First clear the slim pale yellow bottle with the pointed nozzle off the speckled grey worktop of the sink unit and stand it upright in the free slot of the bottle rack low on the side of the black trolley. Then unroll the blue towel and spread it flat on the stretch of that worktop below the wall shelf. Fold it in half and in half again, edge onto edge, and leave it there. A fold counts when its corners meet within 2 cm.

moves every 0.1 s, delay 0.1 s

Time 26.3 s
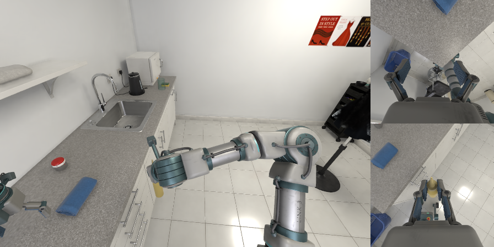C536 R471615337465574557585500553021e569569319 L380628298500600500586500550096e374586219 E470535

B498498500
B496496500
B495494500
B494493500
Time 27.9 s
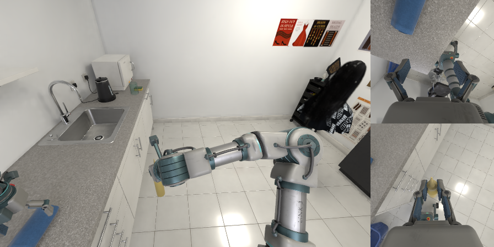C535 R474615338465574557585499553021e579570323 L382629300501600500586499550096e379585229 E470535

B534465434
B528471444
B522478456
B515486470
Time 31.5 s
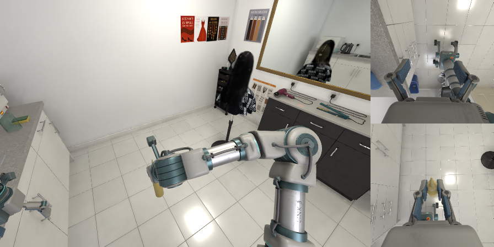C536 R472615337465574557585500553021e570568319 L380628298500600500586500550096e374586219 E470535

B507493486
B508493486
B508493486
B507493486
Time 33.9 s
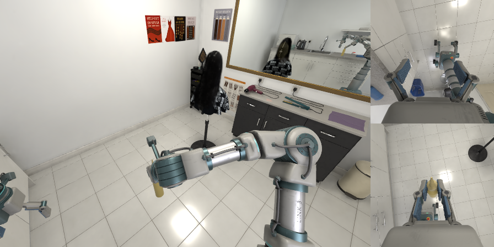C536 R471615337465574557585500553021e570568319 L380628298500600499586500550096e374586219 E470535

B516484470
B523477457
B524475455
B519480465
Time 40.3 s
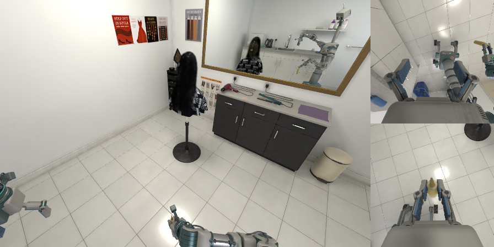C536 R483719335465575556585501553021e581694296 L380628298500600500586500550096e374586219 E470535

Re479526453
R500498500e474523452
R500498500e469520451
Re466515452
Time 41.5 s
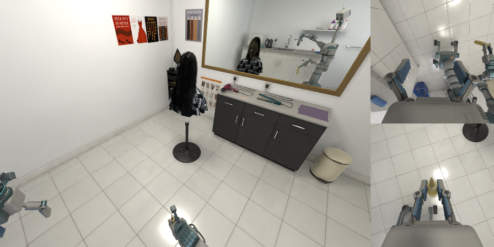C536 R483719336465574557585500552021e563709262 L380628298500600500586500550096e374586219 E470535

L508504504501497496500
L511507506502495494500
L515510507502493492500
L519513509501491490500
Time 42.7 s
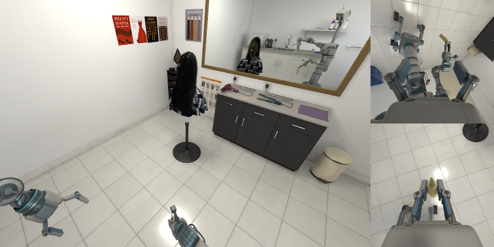C536 R483719336465574557585500553021e563709262 L403644309546589509547467582096e369604226 E470535

L532507514486473469500e495536501
L529503514483472467500e496538501
L525501515480471465500e497541498
L519500516476471462500e498542495
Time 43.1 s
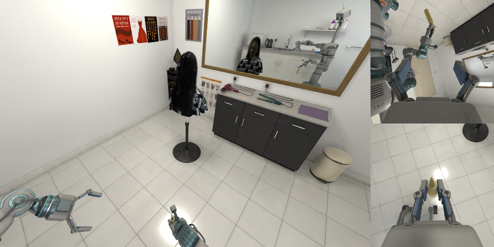C536 R483719336465574557585500553021e563709262 L418648317576561521492478597096e367618226 E470535

L511500516472472459500e500543494
L502502516469472457500e501544490
L495505515468473457500e503544487
L489513513468475459500e505544485
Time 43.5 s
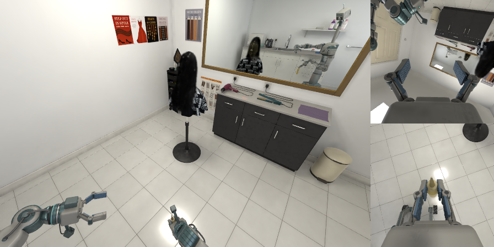C536 R483719336465574557585500553021e563709262 L423649323589529537456525586096e366636223 E470535

L484525510472478463500e506540482
L484540505477480471500e508540479
L488554499484482483500e510539477
L495566491490484495500e512537475
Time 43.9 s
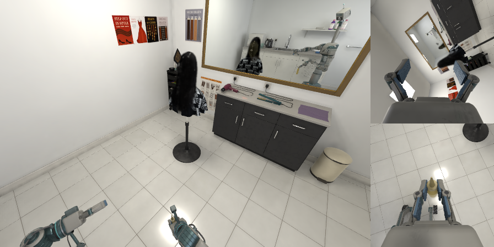C536 R483719336465574557585500553021e563709262 L417661328577501564465584541096e369653214 E470535

L502574482495486506500e514535472
L508578474499489514500e515532470
L512578468501492520500e516529469
L514575463501494524500e517526468
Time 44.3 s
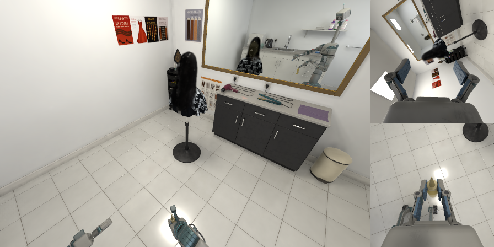C536 R483719336465574557585500553021e563709262 L416688323564508577458587526096e374668202 E470535

L515570458501496525500
L516563456502497524500
L517557454501498524500
L516548456500497522500
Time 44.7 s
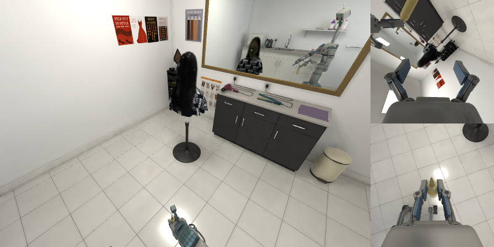C535 R483719336465574557585500553021e563709262 L422723304550527582426563524096e382677187 E470535

L512537462500494516500
L506526473498486506500
L495513488496473492500
L478503501495458473500e541524478
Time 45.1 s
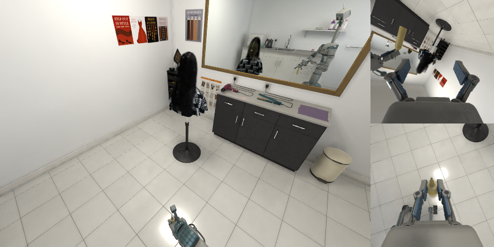C535 R483719336465574557585500553021e563709262 L426740288533538587412544514096e391683173 E470535

L461501504495446457500e547526484
L454504499496443450500e548525489
L456511490498445449500e546522493
L464517482500449451500e544519496
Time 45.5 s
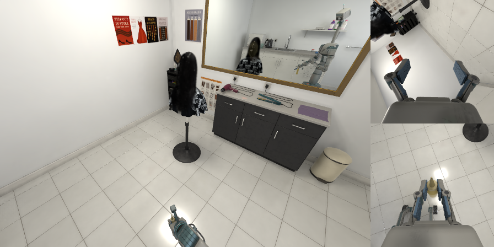C535 R483719336465574557585500553021e563709263 L412742288488541591458581458096e409693165 E470535

L471520475502452454500e542515497
L479522470502454458500e540512497
L487523467501457462500e538510498
L494523466501460465500e535508499
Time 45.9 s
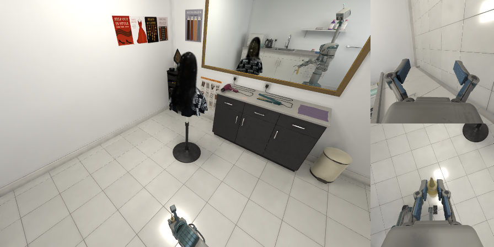C535 R483719336465574557585500553021e563709262 L400750280464556575539582457096e426699162 E470535

L500522467501465469500e531506499
L504519469501468473500e528504500
L507516472500471477500e525503500
L508514475500476481500
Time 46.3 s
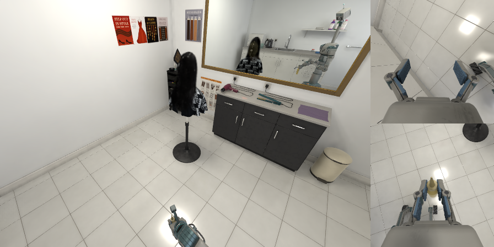C535 R483719336465574557585500553021e563709262 L398762263461577551589545500096e439701161 E470535

L508511479500480484500
L507508483500484488500
L506505487499488491500
L505503492499493494500
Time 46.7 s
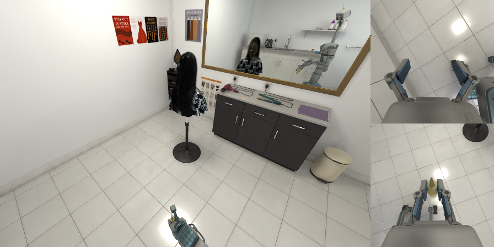C535 R483719336465574557585500553021e562709263 L400767255467585540593524527096e448701161 E470535

L502500497
L501499499500499499500
hold
hold
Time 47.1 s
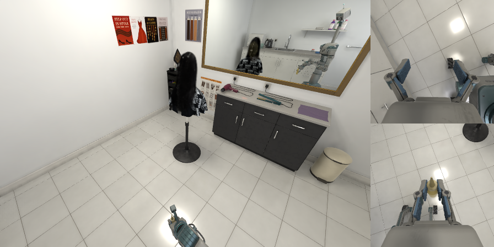C535 R483719336465574557585500553021e562709263 L402768252470588537592517535096e449701161 E470535

hold
hold
L501498500
L501497500
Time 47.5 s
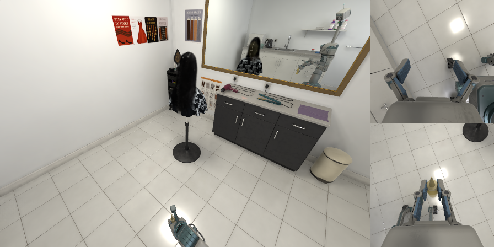C535 R483719336465574557585500553021e562709263 L402768252470588537592517535096e449701161 E470535

hold
hold
hold
B500500498
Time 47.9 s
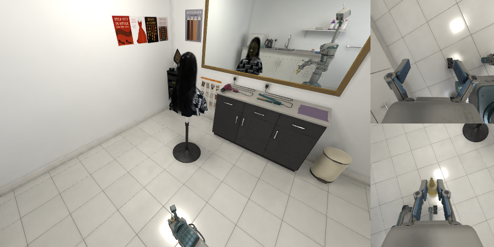C535 R483719336465574557585500553021e562709263 L402768252470588537592517535096e449701161 E470535

B500500495
B500500492
B500500493
B501500497
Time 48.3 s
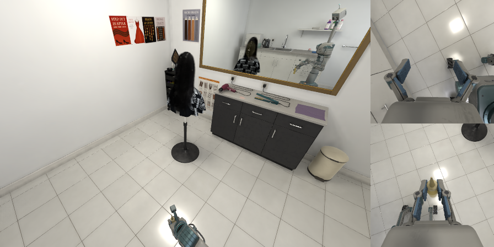C535 R483719336465574557585500553021e562709263 L402768252470588537592517535096e450701161 E470535

B505500500
B510500501
B515500500
B521500500
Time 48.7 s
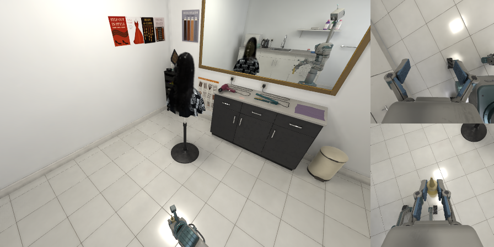C535 R483719337465574557585500553021e563709262 L402768252470588537592517535096e449701161 E470535

B526500500
B531500500
B535500500
B540500500
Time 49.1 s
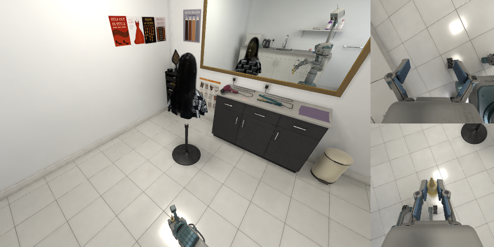C535 R483719336465574557585500553021e562709263 L402768252470588537592517535096e449701161 E470535

B545500500
B549500500
B552500500
B556500500
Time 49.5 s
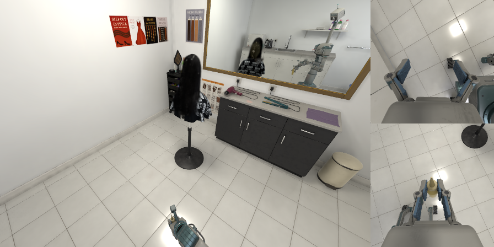C535 R483719336465574557585500553021e564709260 L402768252470588537592517535096e451701159 E470535

B560500500
B563499500
B566499499
B569500499
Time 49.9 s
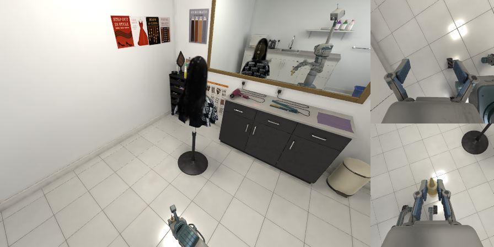C535 R483719336465574557585500553021e564709260 L402768252470588537592517535096e451701158 E470535

B570500500
B572500500
B573500500
B574500500
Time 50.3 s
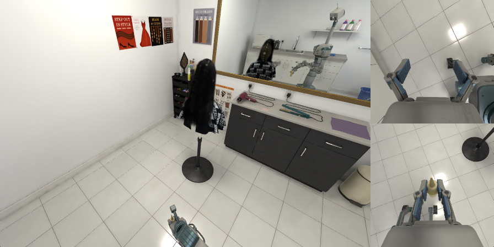C535 R483719336465574557585500553021e562709263 L402768252470588537592517535096e449701161 E470535

B575500500
B575500500
B574500500
B574500500
